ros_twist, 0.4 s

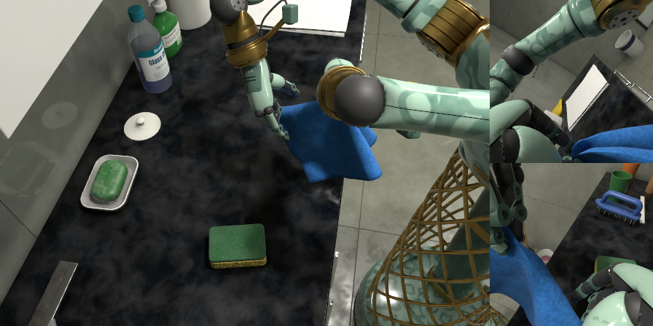R 343 -251 159, -56 18 -81, 69 65 -33, 45, tips 12 0 105, 12 78 105, 5 37 62. L 316 -188 222, 0 -29 -96, 58 78 -24, 0, tips 11 -34 104, 13 -49 106, 6 -38 53. Camera 641 166 724, -26 -53 -81, -85 53 -7

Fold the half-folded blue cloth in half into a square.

right_twist: {linear: {x: -0.003, y: 0.001, z: -0.002}, angular: {x: 0.00, y: 0.00, z: 0.00}}
right_gripper: {position: 0.041}
right_thumb: {thumb_x: 0.000, thumb_y: 0.007, thumb_z: 0.000}
right_index: {index_x: 0.000, index_y: -0.012, index_z: 0.001}
right_middle: {middle_x: 0.000, middle_y: 0.000, middle_z: 0.000}
left_twist: {linear: {x: 0.000, y: 0.000, z: 0.000}, angular: {x: 0.00, y: 0.00, z: 0.00}}
left_gripper: {position: 0.000}
left_thumb: {thumb_x: 0.000, thumb_y: 0.000, thumb_z: 0.000}
left_index: {index_x: 0.000, index_y: 0.000, index_z: 0.000}
left_middle: {middle_x: 0.000, middle_y: 0.000, middle_z: 0.000}
